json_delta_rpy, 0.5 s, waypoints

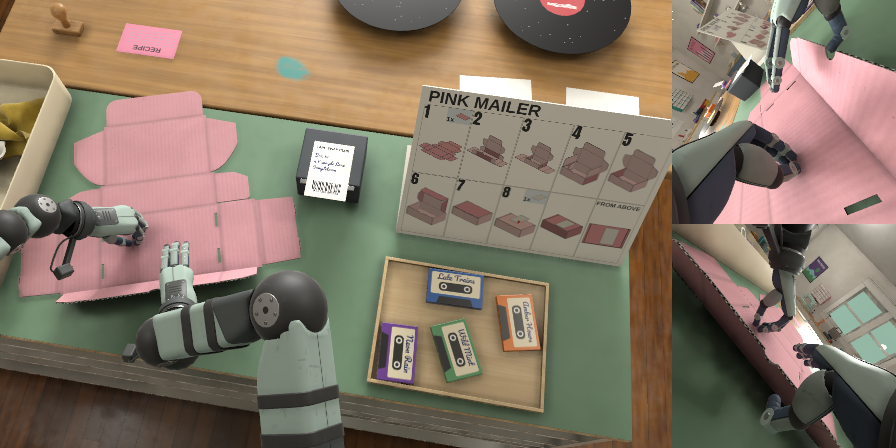R 498 22 35, 26 5 -97, 95 18 26, 81, tips 14 17 91, 20 112 91, 4 114 97, -13 111 92. L 596 122 15, 1 0 -100, -35 94 -1, 2, tips 13 -32 104, 18 -47 105, 4 -47 105, -10 -48 102. Base. Camera 169 -240 1100, 38 -2 -92, -3 -100 1

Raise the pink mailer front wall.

{"right": {"position": {"x": 5.8, "y": 0.1, "z": 6.1}, "rotation": {"roll": 0.0, "pitch": 0.0, "yaw": -1.2}, "thumb": {"thumb_x": -0.7, "thumb_y": 0.2, "thumb_z": 0.4}, "index": {"index_x": -0.1, "index_y": 0.2, "index_z": 0.3}, "middle": {"middle_x": 0.0, "middle_y": -0.6, "middle_z": 0.5}, "ring": {"ring_x": -0.3, "ring_y": -0.3, "ring_z": 0.2}}, "left": {"position": {"x": 8.4, "y": 2.9, "z": -4.2}, "rotation": {"roll": 0.1, "pitch": 0.6, "yaw": 0.5}, "grip": 0.11, "thumb": {"thumb_x": 4.0, "thumb_y": 5.5, "thumb_z": 1.9}, "index": {"index_x": 0.0, "index_y": -0.7, "index_z": 0.5}, "middle": {"middle_x": 0.0, "middle_y": -0.2, "middle_z": 0.1}, "ring": {"ring_x": 0.0, "ring_y": 0.6, "ring_z": 0.0}}, "base": {"forward": -0.1, "left": 0.4, "turn_left": 0.0}}
